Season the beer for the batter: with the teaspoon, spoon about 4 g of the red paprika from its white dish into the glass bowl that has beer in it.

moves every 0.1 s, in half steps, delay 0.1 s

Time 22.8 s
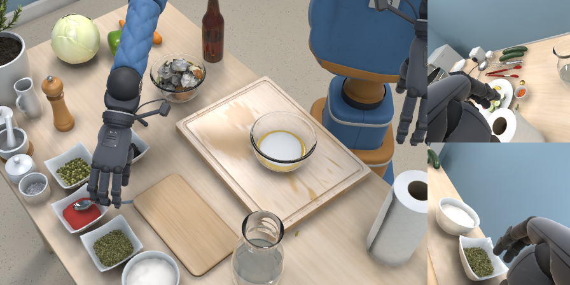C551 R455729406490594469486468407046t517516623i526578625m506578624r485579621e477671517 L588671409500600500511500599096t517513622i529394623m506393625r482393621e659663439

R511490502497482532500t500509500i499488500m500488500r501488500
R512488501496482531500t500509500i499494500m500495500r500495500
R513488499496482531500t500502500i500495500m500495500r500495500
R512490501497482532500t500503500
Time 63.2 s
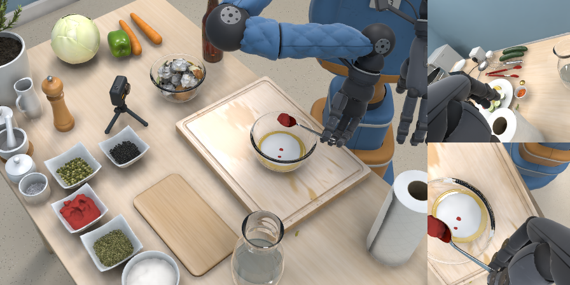C551 R567718434452543424525590535000t517539623i524552625m506552625r487547621e513667462 L588671409500600500511500599096t517513622i529394623m506393625r482393621e658663439

R509498504501500498500
hold
hold
hold
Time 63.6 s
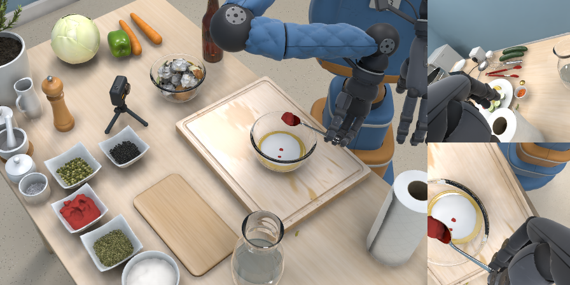C551 R568718434452544424526590535000t517539623i524551625m506552624r487547621e514667461 L588671409500600500511500599096t517513622i529394623m506393625r482393621e658663439

hold
hold
R499498502
hold
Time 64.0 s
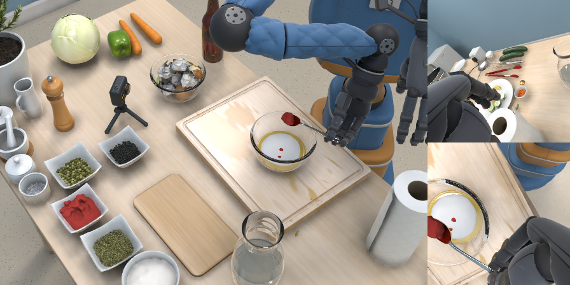C551 R568718434452544424526590535000t517539623i524551625m506552624r487547621e514667462 L588671409500600500511500599096t517513622i529394623m506393625r482393621e658663439

hold
hold
R502496504502498497500
R501494506507496493500
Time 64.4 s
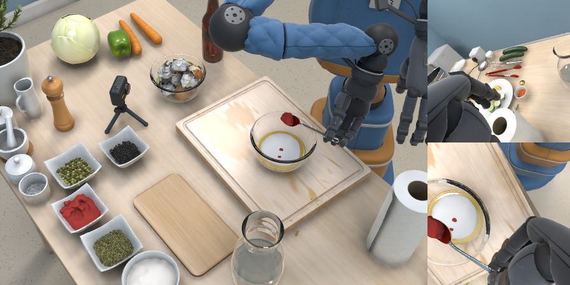C551 R568718434453545424526589536000t517539623i524551625m506552624r487547621e513666462 L588671409500600500511500599096t517513622i529394623m506393625r482393621e658663439

R501492506513494485500
R502492508517490478500
R500492510521488473500
R500490507520488470500
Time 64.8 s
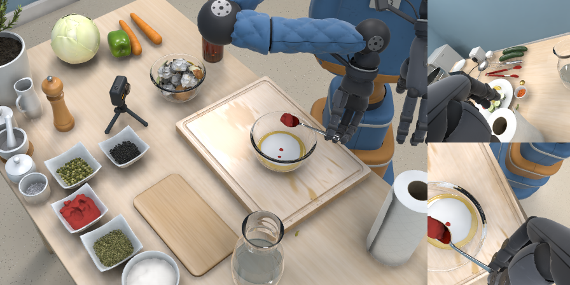C551 R568717435466560428536579549000t517539623i524551625m506552624r487547621e505665467 L588671409500600500511500599096t517513622i529394623m506393625r482393621e658663439

R498488506520486470500
R498490506521486473500
R498490506521488473500
R497490505521488473500
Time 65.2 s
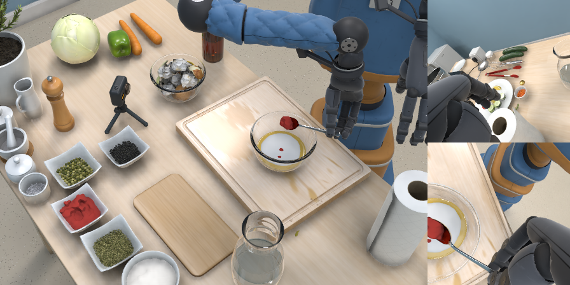C551 R568716437487576436546561564000t517539623i524551625m506552624r487547621e496664475 L588671409500600500511500599096t517513622i529394623m506393625r482393621e658663439

R495490504521486473500
R493492503522486471500
R493492503522488471500
R494492501521488473500
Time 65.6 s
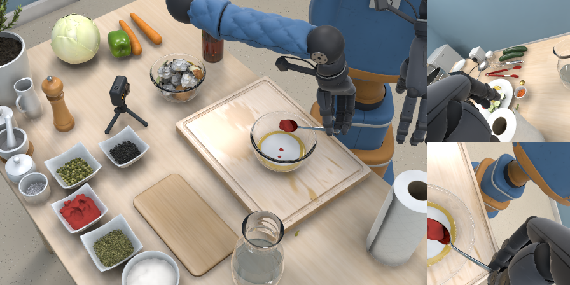C551 R567715437511586450550539577000t517539623i524551625m506552624r487547621e490664482 L588671409500600500511500599096t517513622i529394623m506393625r482393621e658663439

R493492500521488473500
R491492499521488473500
R490494500521486473500
R491494499521486473500
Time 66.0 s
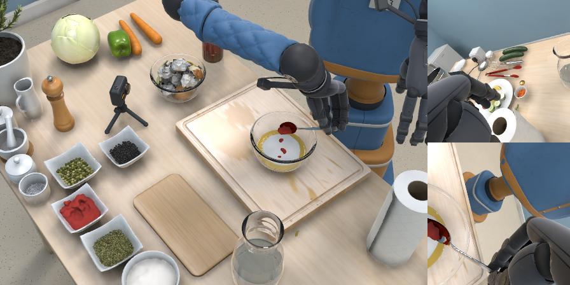C551 R566714438533588466548515586000t517539623i524551625m506552624r487547621e489667485 L588671409500600500511500599096t517513622i529394623m506393625r482393621e658663439

R491494499521488473500
R491496499521488473500
R489498498521488473500
R491498496518488474500
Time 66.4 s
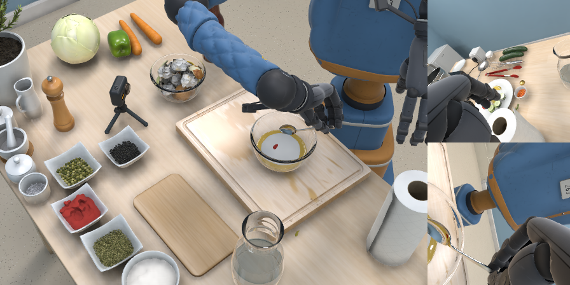C551 R564713437554583484540491591000t517539623i524551625m506552624r487547621e491671484 L588671409500600500511500599096t517513622i529394623m506393625r482393621e658663439

R495498497514490480500
R498498499510494490500
hold
hold
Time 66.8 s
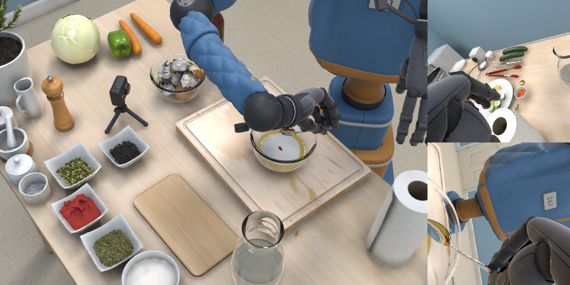C551 R563713437563577493534480592000t517539623i524551625m506552624r487547621e493673482 L588671409500600500511500599096t517513622i529394623m506393625r482393621e658663439

R501498503
hold
R502496501500500500500
hold
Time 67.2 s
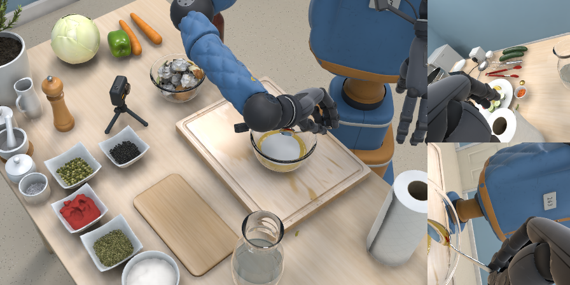C551 R563713437563577493534480592000t517539623i524551625m506552624r487547621e493673482 L588671409500600500511500599096t517513622i529394623m506393625r482393621e658663439

hold
R502498504
Rt503516495m500494497
hold
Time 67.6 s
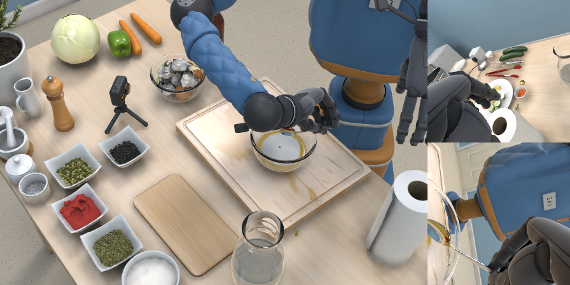C551 R563713437563577493534480592000t517539623i524551625m506552624r487547621e493673482 L588671409500600500511500599096t517513622i529394623m506393625r482393621e658663439

R502494501
R497484498499502504500
R488472492496506509500
R471464482493512517500
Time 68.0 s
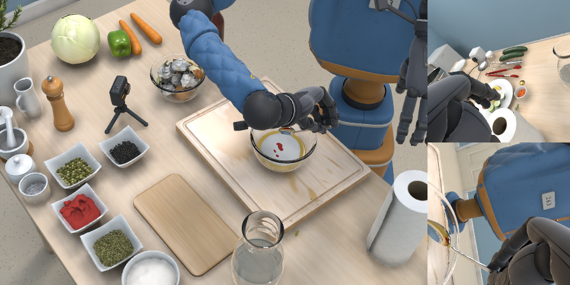C551 R561711436560579491537483591000t517539623i524551625m506552624r487547621e492671482 L588671409500600500511500599096t517513622i529394623m506393625r482393621e658663439

R454462471490516525500
R436478459490518529500e491458496
R427498450490520529500
R422508447490520529500
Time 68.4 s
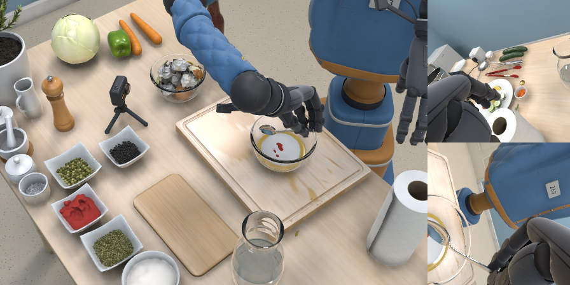C551 R547707426541588478551498586000t517538623i524551625m506552624r487547621e489663483 L588671409500600500511500599096t517513622i529394623m506393625r482393621e658663439

R422510447489520531500
R422508447489520531500
R424510448489520531500
R427518450489520531500
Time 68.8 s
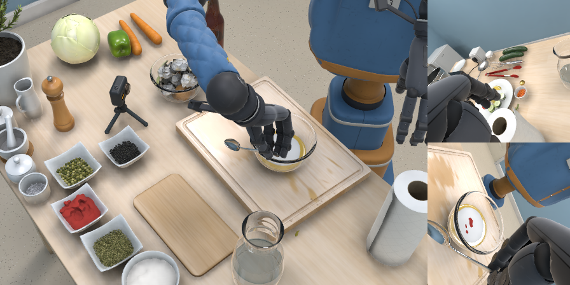C551 R528710414517593467561517577000t517538623i524551625m506552624r487547621e490660481 L588671409500600500511500599096t517513622i529394623m506393625r482393621e658663439

R430530450489520531500
R435546453490520529500
R442558458488518528500
R442566461489518527500
